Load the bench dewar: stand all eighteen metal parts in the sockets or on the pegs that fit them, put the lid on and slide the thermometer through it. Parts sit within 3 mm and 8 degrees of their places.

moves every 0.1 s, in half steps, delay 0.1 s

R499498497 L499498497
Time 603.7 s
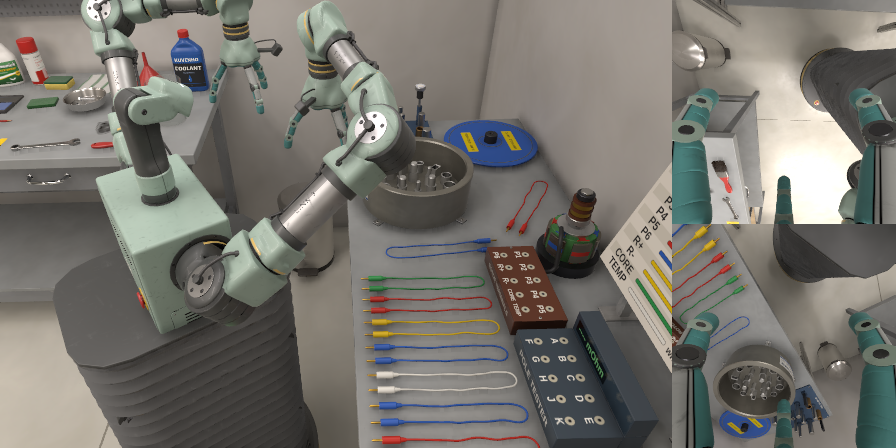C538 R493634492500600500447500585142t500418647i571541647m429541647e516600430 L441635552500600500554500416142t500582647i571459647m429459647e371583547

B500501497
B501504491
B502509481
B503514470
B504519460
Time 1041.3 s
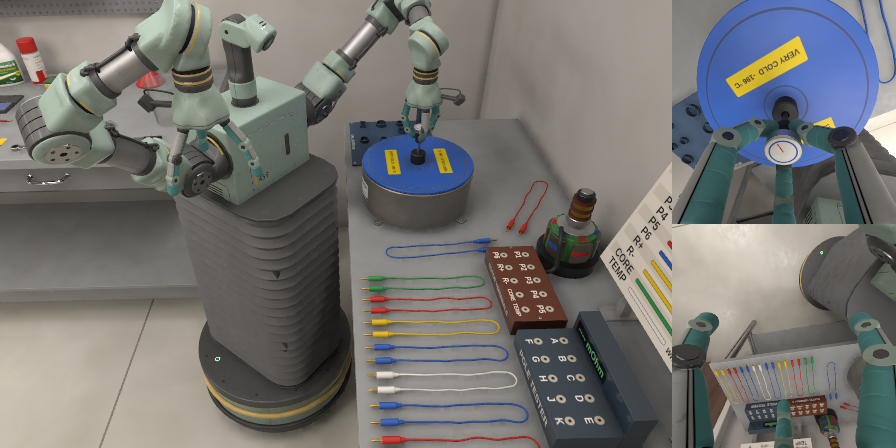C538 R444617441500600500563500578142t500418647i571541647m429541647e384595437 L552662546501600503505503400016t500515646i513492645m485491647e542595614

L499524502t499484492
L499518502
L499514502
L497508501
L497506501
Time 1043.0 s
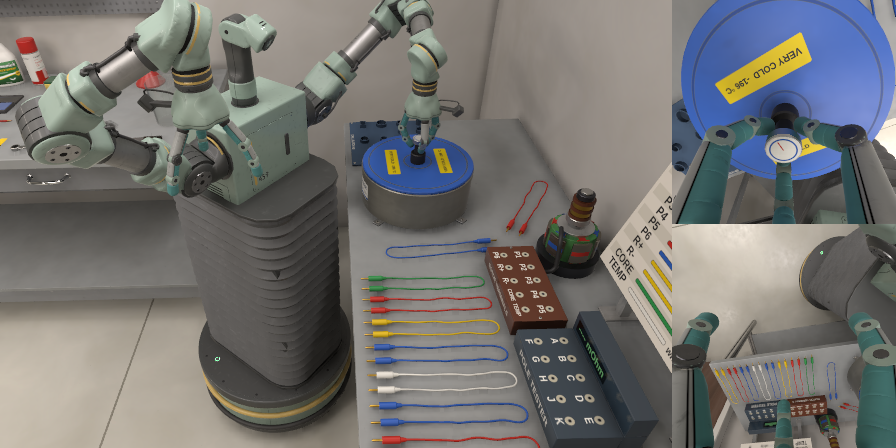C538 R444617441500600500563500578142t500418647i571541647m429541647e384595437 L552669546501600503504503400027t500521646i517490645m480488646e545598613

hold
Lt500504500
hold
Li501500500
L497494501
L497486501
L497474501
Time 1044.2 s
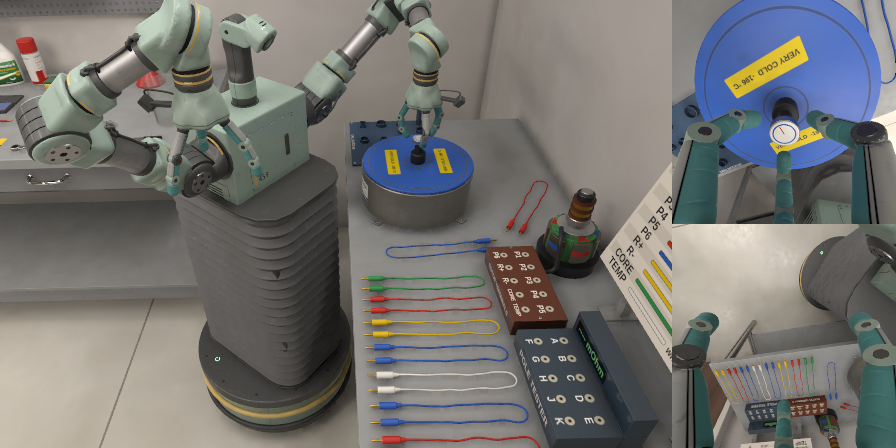C538 R444617441500600500563500578142t500418647i571541647m429541647e384595437 L552662546501600503504503400056t500536646i531482646m469482647e541595614

L494438579
L491460605500496500500
L492480621500492500500t500509500i508496500m492496500
L492494627500488500500t500517500i515491500m485491500
L492498627500484500500t500520500i518490500m482490500
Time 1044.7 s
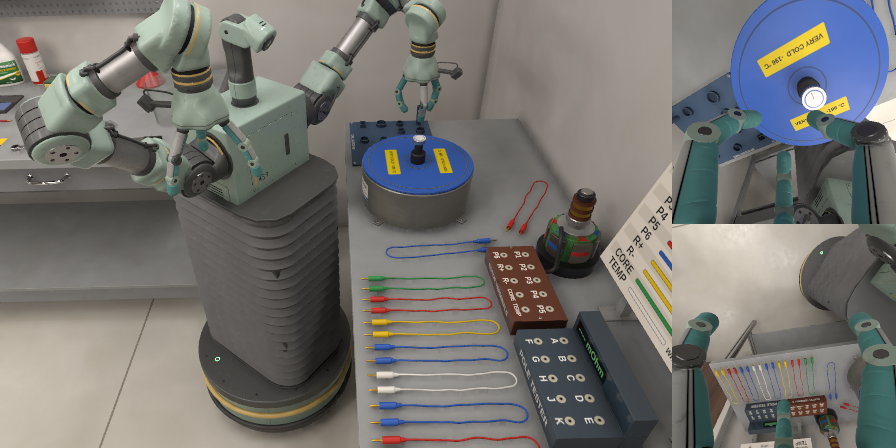C538 R444617441500600500563500578142t500418647i571541647m429541647e384595437 L551650560501600502506502400060t500538646i532481646m468481647e534596627

L490500626500482500500
L488498626500480500500e460572596
L488500626500478500500
L487500621500478500500i501499500
L488500615500478500500
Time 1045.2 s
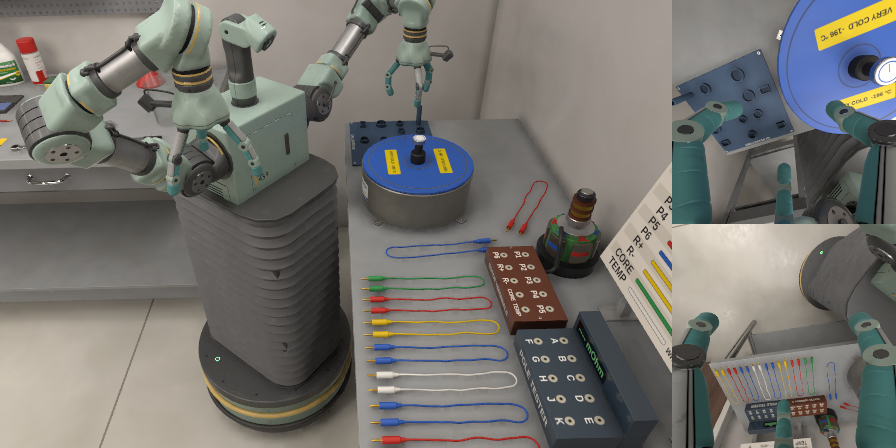C538 R444617441500600500563500578142t500418647i571541647m429541647e384595437 L550650585501600501518500402099t500558646i550472647m450472647e526610649

L488498607500482500500
L490498596500484500500
L492498586502486501500
L493498576502488501500
L493498566
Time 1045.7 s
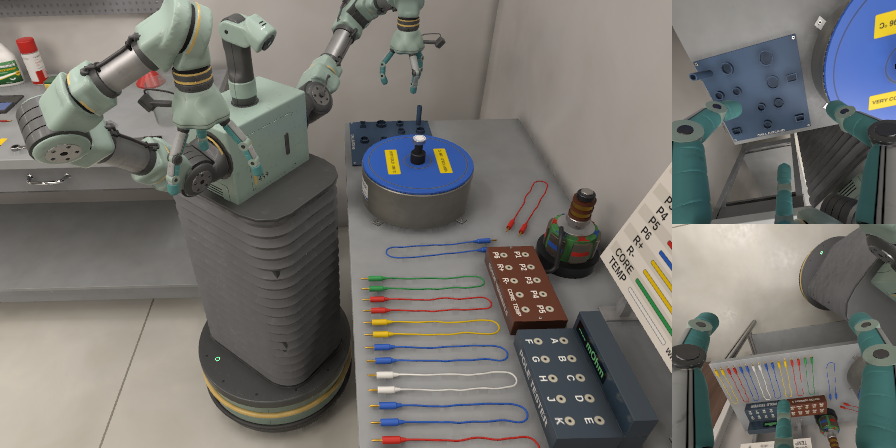C538 R444617441500600500563500578142t500418647i571541647m429541647e385595437 L548650606501600499530499405100t500558646i550471647m450471647e513618661

L495498554500494500500
L495498543
L497498531
L499498521503498499500
hold
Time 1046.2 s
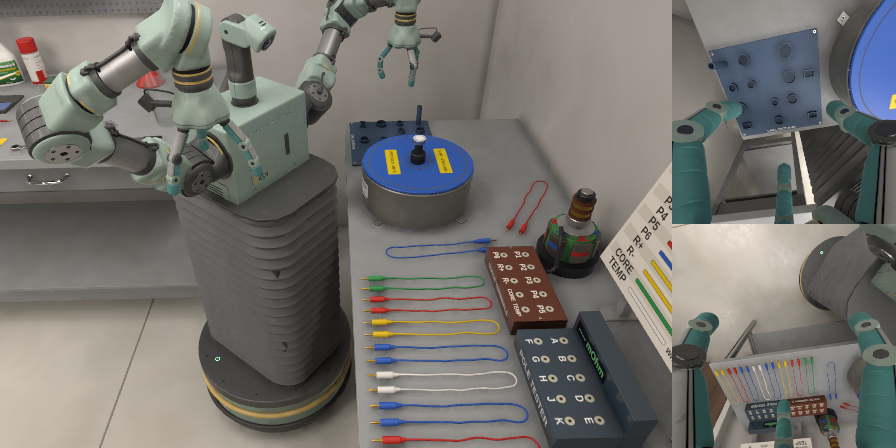C538 R444617441500600500563500578142t500418647i571541647m429541647e385595437 L547650617500600499534499406100t500558646i550471647m450471647e503618664

L498498506
L497498501500500500500
hold
hold
hold
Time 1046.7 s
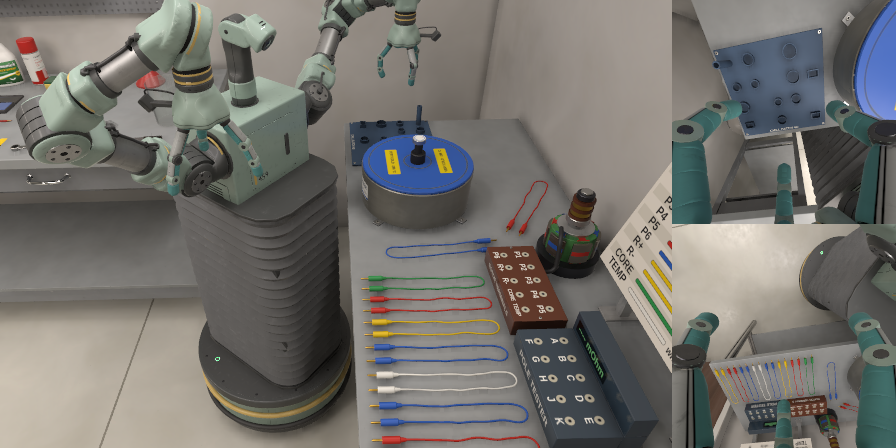C538 R444617441500600500563500578142t500418647i571541647m429541647e385595437 L547650618500600500535500406100t500558646i550471647m450471647e502617665

hold
L496496499
hold
hold
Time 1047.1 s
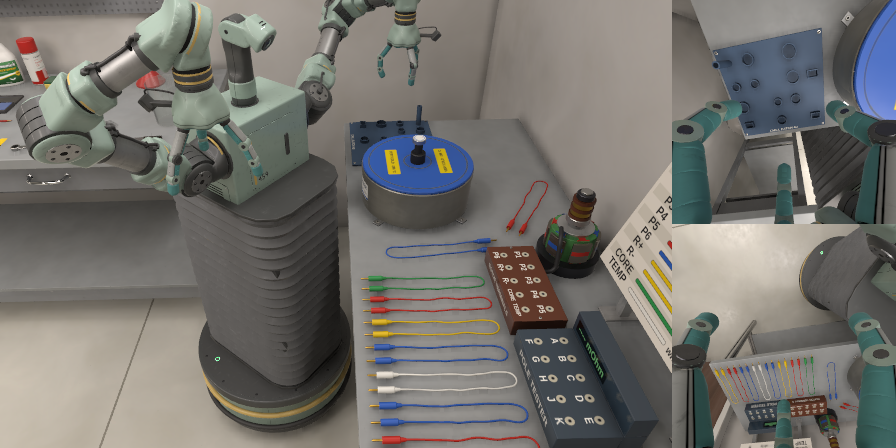C538 R444617441500600500563500578142t500418647i571541647m429541647e385595437 L547650618500600500535500406100t500558646i550471647m450471647e502617665

hold
hold
hold
hold
hold
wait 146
done
